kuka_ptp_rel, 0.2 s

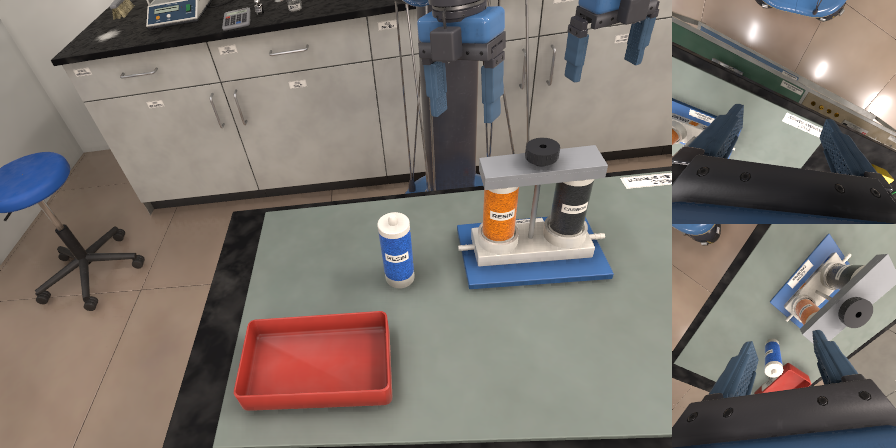R joints 8 29 92 1 -114 45, 605 -288 243, 13 0 -99, 79 60 11, 68. L joints -27 26 89 0 -115 27, 519 -12 196, 0 0 -100, 0 100 0, 94. Torso joints 816. Camera 1149 -540 594, -74 7 -67, 24 96 -17

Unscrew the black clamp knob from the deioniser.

R: PTP_REL {A1 -0.72, A2 1.08, A3 -1.86, A4 -0.14, A5 0.34, A6 7.42}
L: PTP_REL {A1 -0.04, A2 -0.03, A3 0.09, A4 -0.02, A5 -0.04, A6 0.03}
